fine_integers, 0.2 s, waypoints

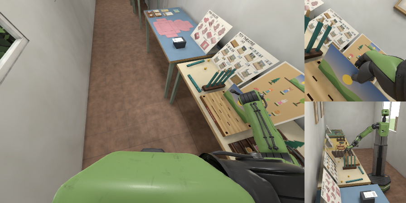R 486 -598 960, 12 -30 -95, 51 -80 31, 20, tips 15 41 124, 21 78 126, 4 74 126, -9 33 67. Base. Camera 117 2 1532, 51 2 -86, 3 -100 0
48626,-59846,95981,27074,7815,471,1962,1526,4130,12352,2125,7809,12557,405,7374,12612,-926,3284,6724,0,0,0

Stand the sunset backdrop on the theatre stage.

48623,-59847,95970,27069,7818,445,1783,1545,4259,12325,2128,7813,12546,385,7379,12533,-924,3292,6725,3,0,0
